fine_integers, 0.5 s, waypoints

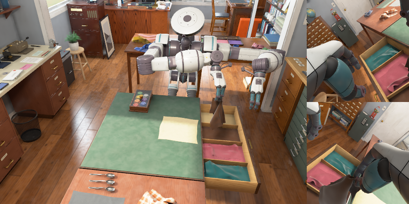R 664 231 1042, 12 0 -99, 99 11 12, 0, tips 21 52 152, 28 70 154, 7 66 153. L 672 440 1020, 13 0 -99, -99 10 -13, 50, tips 21 -23 153, 30 -93 155, 6 -93 155. Base. Camera 1984 13 1849, -83 -12 -55, -14 99 0
66411,23121,104153,20286,22734,1179,0,2127,5157,15168,2798,6981,15405,654,6625,15305,67155,43980,101980,-20392,22584,-1332,4969,2110,-2309,15291,3017,-9321,15477,575,-9315,15457,0,0,0

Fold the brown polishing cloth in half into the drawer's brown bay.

70997,19725,108339,20285,22733,1226,0,2622,8429,13553,2895,4588,14291,683,5668,14797,72134,40733,103874,-20527,22550,-1206,4946,2131,-2322,15293,3014,-9276,15474,578,-9262,15452,-4,12,2
